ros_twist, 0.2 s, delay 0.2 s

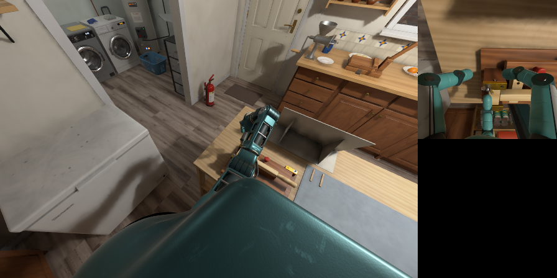R 189 -565 161, 0 0 -100, -87 49 0, 58, tips 0 -39 146, 34 19 146, -30 17 141. Base. Head -53 54. Camera 74 -59 791, 35 -47 -81, -80 -60 0

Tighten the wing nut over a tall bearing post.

twist: {linear: {x: -0.002, y: 0.062, z: -0.013}, angular: {x: 0.00, y: -0.01, z: 0.73}}
gripper: {position: 0.041}
thumb: {thumb_x: 0.000, thumb_y: 0.000, thumb_z: 0.000}
index: {index_x: -0.001, index_y: 0.001, index_z: -0.005}
middle: {middle_x: 0.008, middle_y: -0.004, middle_z: -0.004}
cmd_vel: {linear: {x: 0.000, y: 0.000}, angular: {z: 0.00}}
head: {pan: 0.00, tilt: 0.00}
